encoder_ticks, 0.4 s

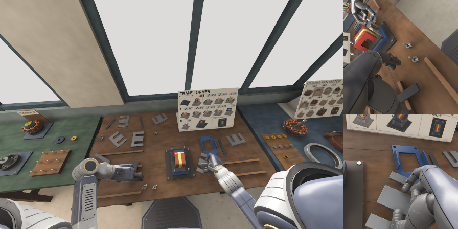R joints -33 -44 19 114 -10 -35 66, 307 -229 833, 15 29 -94, 87 -49 -1, 20, tips 16 22 107, 17 70 108, 6 45 63, -10 43 56, -22 42 51. L joints -20 -16 37 109 48 -101 -107, 269 193 860, 12 -1 -99, 9 100 0, 96, tips 15 12 123, 23 -106 124, 6 -106 125, -10 -40 66, -21 -39 60. Torso joints 679. Base. Camera 108 -9 1540, 65 -7 -76, -10 -99 0
1672,1545,2259,3344,1934,1645,2803,20,16,22,107,17,70,108,6,45,63,-10,43,56,-22,42,51,1819,1861,2474,3284,2590,897,831,96,15,12,123,23,-106,124,6,-106,125,-10,-40,66,-21,-39,60,679,0,0,2048

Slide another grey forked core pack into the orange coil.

1448,1523,2380,3319,2103,1684,2684,5,17,31,104,18,61,105,6,45,62,-10,43,56,-22,42,51,1819,1861,2474,3284,2590,897,831,96,15,12,123,23,-105,125,7,-106,125,-10,-40,66,-21,-39,60,679,0,0,2048
